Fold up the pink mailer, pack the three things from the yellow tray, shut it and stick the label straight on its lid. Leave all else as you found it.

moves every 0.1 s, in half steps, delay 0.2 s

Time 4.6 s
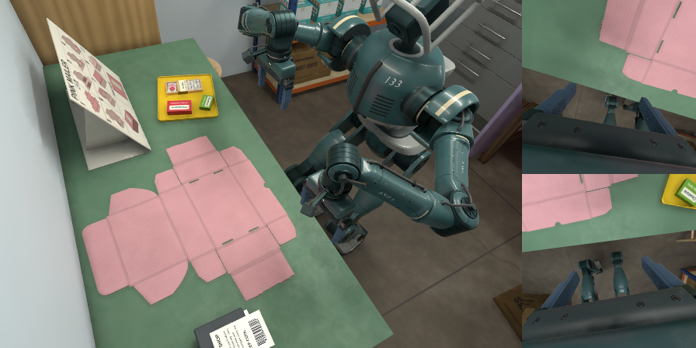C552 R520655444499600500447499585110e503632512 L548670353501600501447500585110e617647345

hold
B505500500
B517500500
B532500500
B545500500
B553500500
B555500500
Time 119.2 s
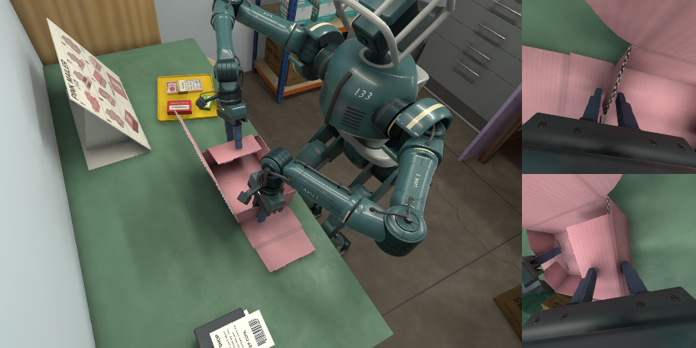C552 R494684420511591460455541579047e483623519 L512699371487599493454500589029e584645333

L508448502499510496500
L508450502499514496508
L507450504499520494500
L509452504500526492509e497472503
L507460506499532494500
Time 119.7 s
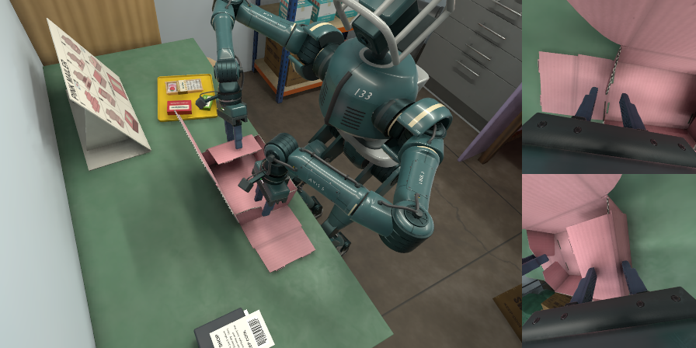C552 R494684420511591460455541579046e483623519 L514686372489599494462501593040e584640332

L507472506501532494508
L505484503499532494500
L504494501499534496507
L504498501499536496500
L504500501499536496508
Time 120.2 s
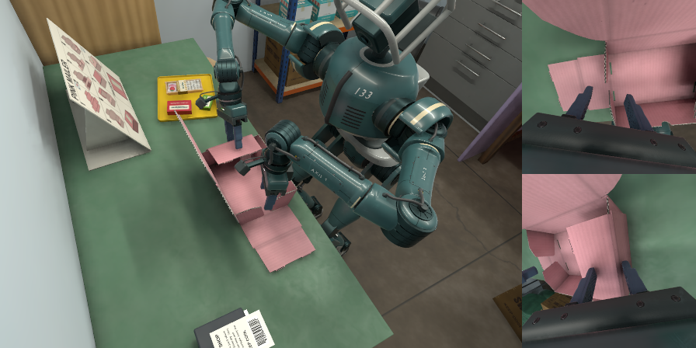C552 R494684420511591460454540579046e483623519 L517678373493600496491503600061e584635333

L503498503499534496500
L502498502501534496508
L502500502501536496500
L502502500499536496507
L502500500498536498500e500494502
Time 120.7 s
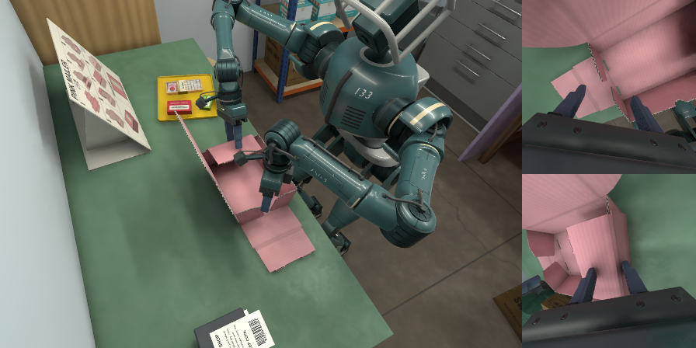C552 R494684420511591460454540579046e483623519 L519677374496600498529503596079e583636333

L500500502498536498505
L500500500500534498500
L500500500500534498505
L500502500500532498500
L500502500500532498504
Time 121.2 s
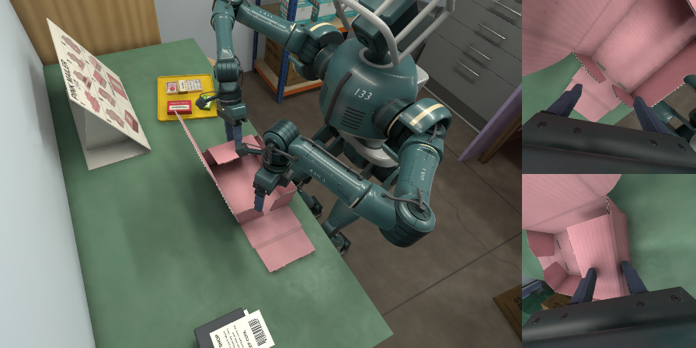C552 R494684420511591460455540579046e483624519 L520677374498600498559503581096e583636333

L500502500500532498500
L500502500500530498504
L500502500500528498500
L500502500498526498504
L500502500498526498500
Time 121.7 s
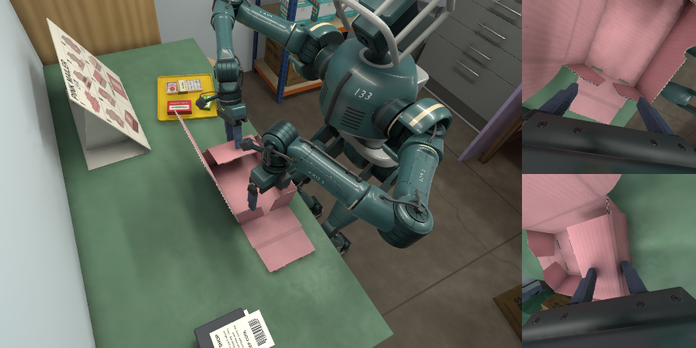C552 R494684420511591460455540579046e483624519 L520677374499600499578501562104e583637333

L500502500500522498500
L500502500500512500500
L500502500500504500500
hold
hold
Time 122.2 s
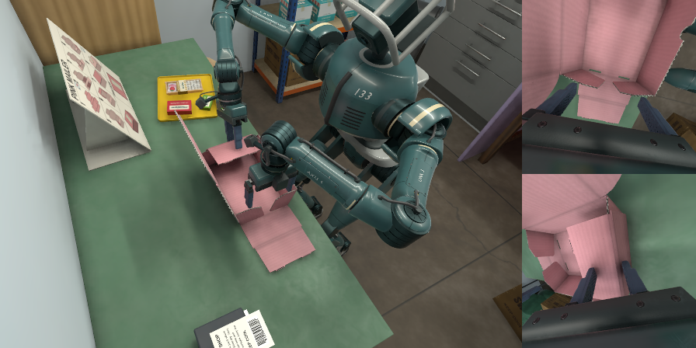C552 R494684420511591460454540579046e483624519 L521678374500600499589501546108e582638334

L498512500
L496522499
L498522500500502498500
L498516500e502500498
L498514500500500500500
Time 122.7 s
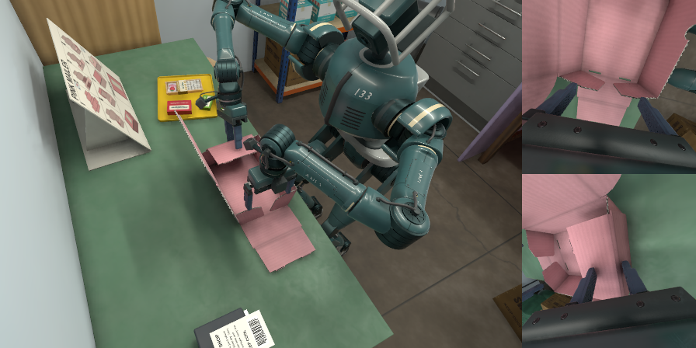C552 R494684420511591460454540579046e483624519 L520681374500600499589500546108e582639334

L500510500
L500510500
L500510500500500500493
L500512500
L500512500500500500483
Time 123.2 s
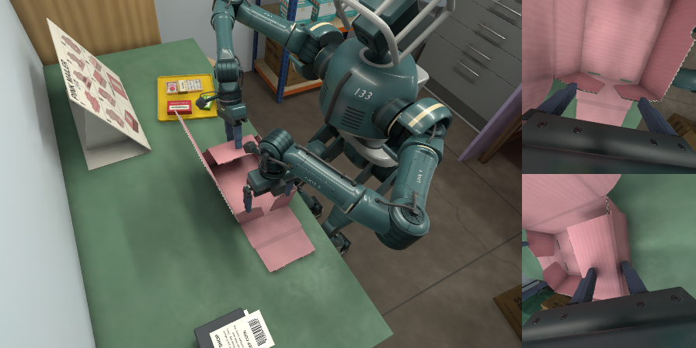C552 R494684420511591460454540579046e483623519 L520683374501600499589500546108e582639333

L500512500500500500500
L500510500500500500489
L500510500
L500508500500500500491
L500510500
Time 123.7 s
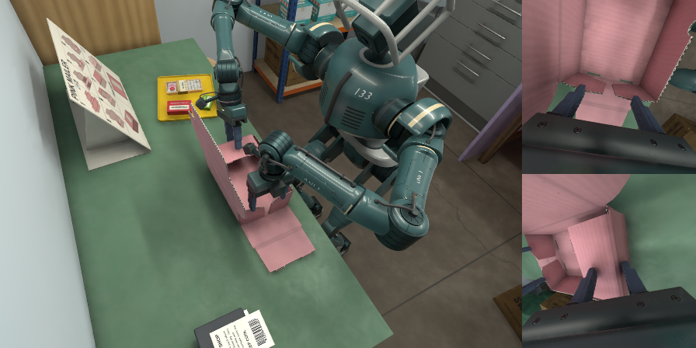C552 R494685421511591461454540580045e483624519 L520684374501600499589500546081e582640333

L500508500500500500492
L500510500
L500508500
L500508500
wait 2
R499504496506502499504
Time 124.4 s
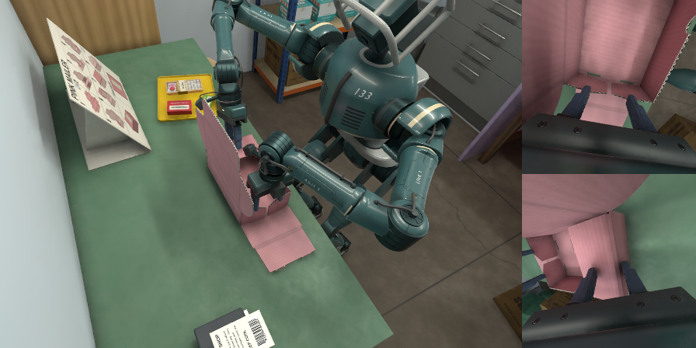C552 R494685421511591461455540580045e483624519 L520685374500600499589500546064e582640333

R500508492512502501500
R500512492517502506500
R499512496518502510497
R498512498520502513500
R500514498520502513497e502472451
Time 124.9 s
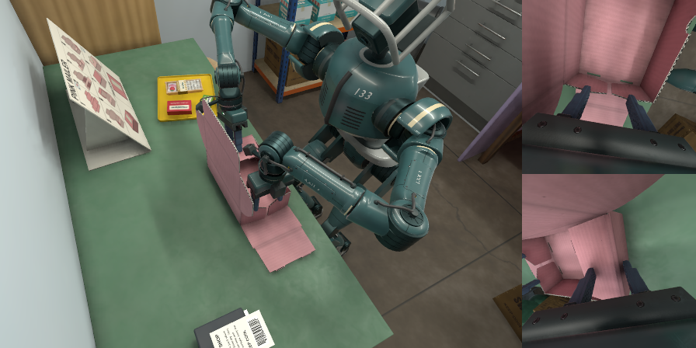C552 R494687420509595470455531584049e482622514 L520685374500600499589500546064e582640333

R501518496520502511500
R501518496518502510500
R500514498511500506500
hold
R500506498500500500497
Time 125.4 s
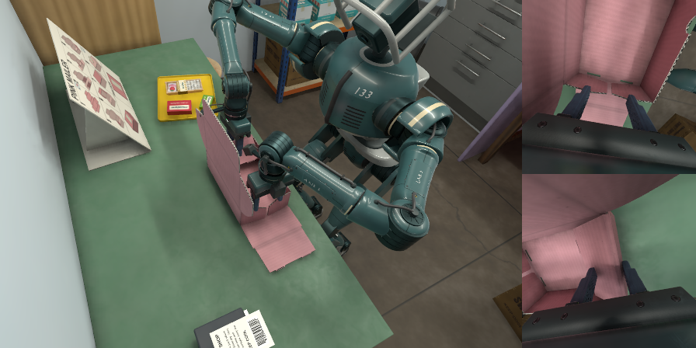C552 R494690420498599488454510588046e482615501 L520685374500600499589500546064e582640333

R500504498500500500496
hold
hold
R503508497502500500500
R501514496507500504493
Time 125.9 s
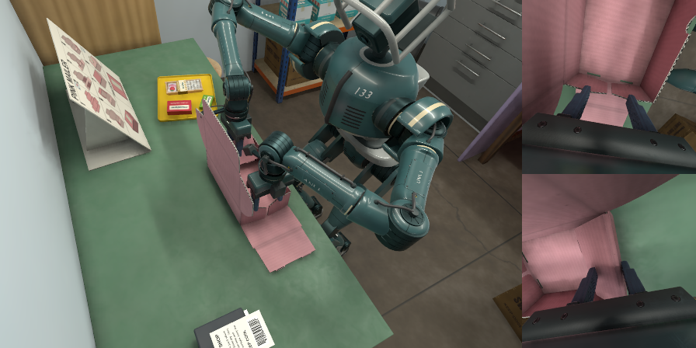C552 R494691420497599489454508589043e483615500 L520685374500600499589500546064e582640333

R501520496507500504500
R500522498507500504492
R500522502506500501500
R500522502502500500494
R499522504502500500491
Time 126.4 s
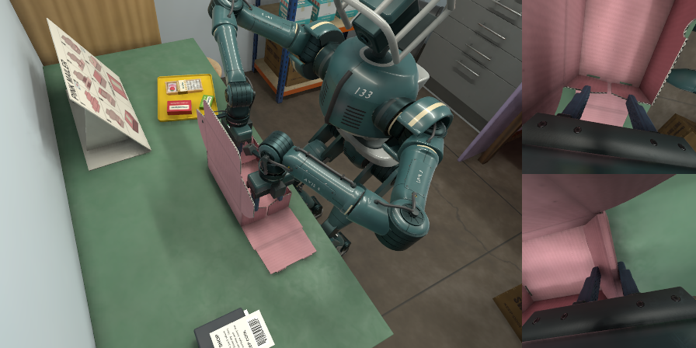C552 R493694420493600496454500589031e483614495 L520685374500600499589500546064e582640333

R499520504500500500490
R499518504
R499512506500500498491
R496512507
R497510505498500500495
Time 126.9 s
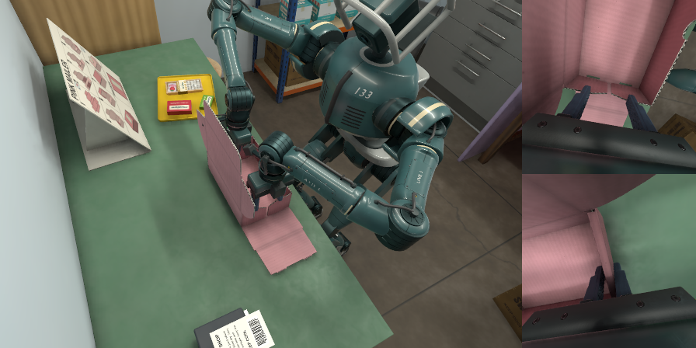C552 R493698422493600497455499589014e482616495 L520685374500600499589500546064e582640333

R496508507
hold
R497508505
hold
L500508500
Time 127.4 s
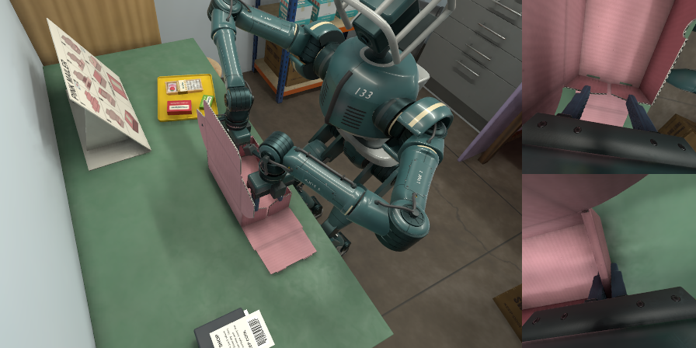C552 R492699423493600497455499589009e482617496 L520685374500600499589500546064e583640333

hold
hold
R497512503
R497516503
R498520502
R498524502
R498528502
R498530502
R500526502500500498490e499506494
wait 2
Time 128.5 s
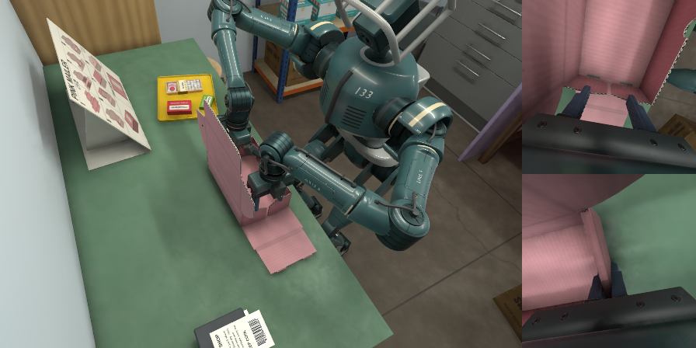C552 R492700423492600497455499589010e482617495 L520685374500600499589501546064e582640333

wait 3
R500514502501500496505
R498510502500500500500
R494506499494500509500
R492506498487500522500
R489504495483500529500
R489502495483502531500
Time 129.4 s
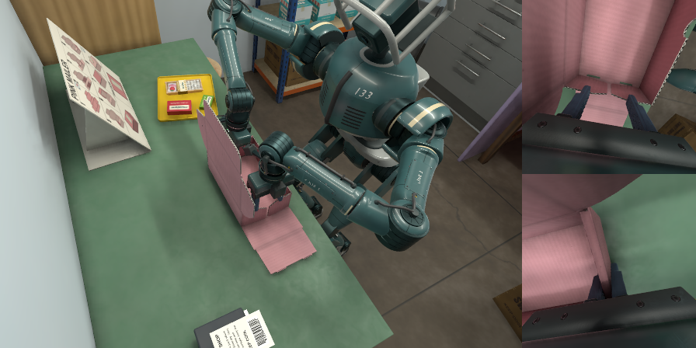C552 R492700423490599496454499589010e482616495 L520685374500600499589500546064e582640333

R489502495483502531500
R491502496483502529500e508486490
R495506497490502518500
R496514499
R496520499
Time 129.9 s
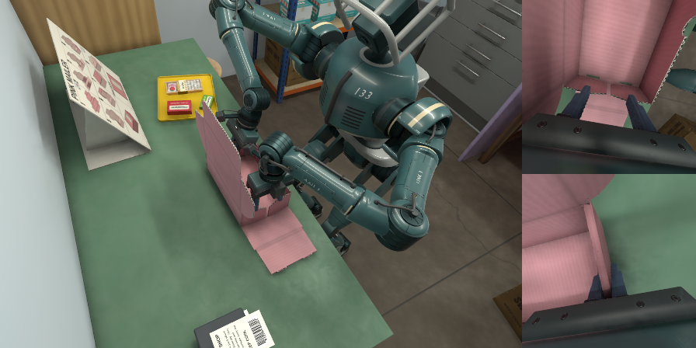C552 R490700422462590481454500589010e484612494 L520685374500600499589500546064e582640333

R498524500500502500500
R498526500
R498528500
R498526500500502498505
hold
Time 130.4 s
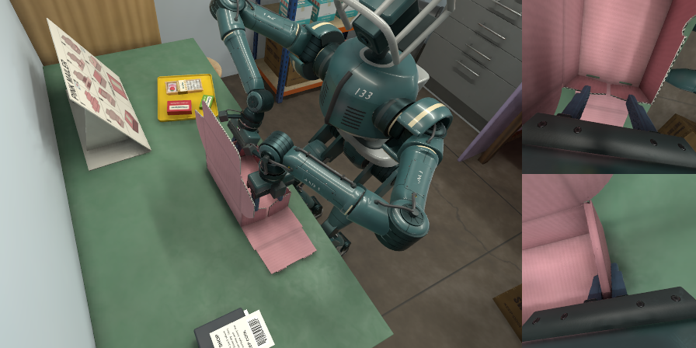C552 R489700421460589479454500589010e484612494 L520685374500600499589500546064e582640333

hold
hold
hold
hold
hold
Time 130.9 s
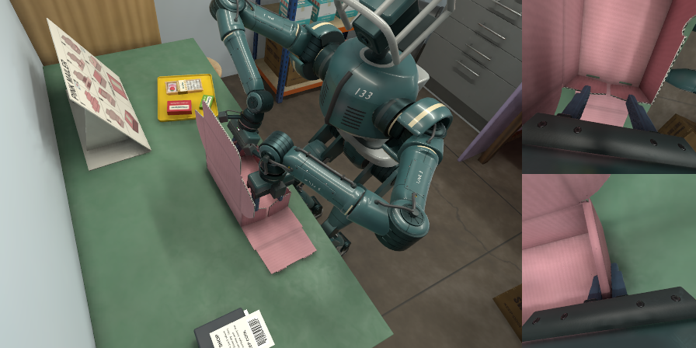C552 R489701422461590480455500589010e484613494 L520685374500600499589500546064e582641333

hold
hold
hold
R498522500500500500490
R498524500
